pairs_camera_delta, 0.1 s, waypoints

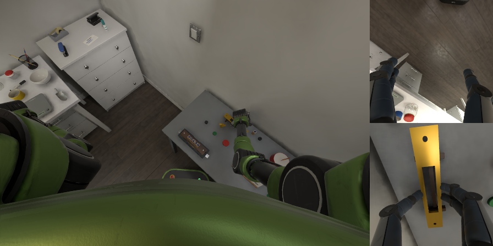R 374 1 1078, 0 39 92, -73 63 -27, 32, tips 0 -25 145, 12 24 147, -12 24 146. L -722 100 789, 0 39 92, -8 92 -39, 126, tips 0 75 145, 12 -74 147, -12 -74 147. Base. Camera 1029, 0 -39 -92

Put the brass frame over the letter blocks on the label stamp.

R: position x=-11 y=-13 z=-46 rotation rx=+0.1 ry=+0.2 rz=-0.4 grip=-14 thumb thumb_x=+0 thumb_y=+23 thumb_z=-10 index index_x=+0 index_y=-20 index_z=-7 middle middle_x=+0 middle_y=-20 middle_z=-7 | L: position x=+0 y=+0 z=+0 rotation rx=+0.1 ry=+0.0 rz=+0.0 | base forward=+0 left=+0 turn_left=+0.1
